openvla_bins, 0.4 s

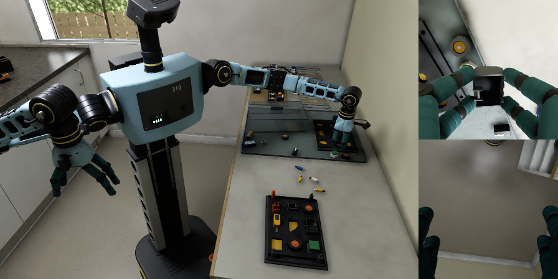R -296 112 720, 5 82 57, 100 -3 -4, 112, tips 19 -66 131, 19 66 131, -19 66 131, -19 -66 131. L 556 16 1271, 6 81 58, -54 51 -67, 27, tips 18 22 130, 19 -21 131, -19 -21 131, -19 22 131. Base. Camera 881, -5 -82 -58

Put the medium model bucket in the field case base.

128 128 128 128 128 128 255 128 128 128 128 128 128 128 128 128 128 128 128 95 153 94 129 152 144 27 128 128 128 128 128 128 128 128 128 128 128 128 128 128 128
